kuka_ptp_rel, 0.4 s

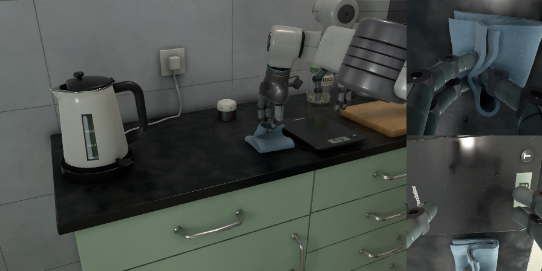R joints 140 71 -116 108 -79 92 80, 517 -334 106, 0 0 -100, -70 71 0, 75, tips 0 -47 145, 12 45 146, -12 46 147. L joints 119 -14 -103 62 102 -71 29, 662 -216 56, 15 -15 -98, -69 70 -21, 0, tips 0 10 146, 12 -5 147, -12 -3 147. Torso joints 132. Camera 459 710 437, 36 -84 -40, -92 -38 -3

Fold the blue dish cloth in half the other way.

R: PTP_REL {A1 0.27, A2 -0.06, A3 -0.34, A4 -0.03, A5 0.08, A6 -0.10, A7 -0.04}
R: GRIP(75.9)
L: PTP_REL {A1 -1.30, A2 -1.92, A3 0.20, A4 -3.66, A5 -0.47, A6 -0.37, A7 -1.55}
L: GRIP(0.2)
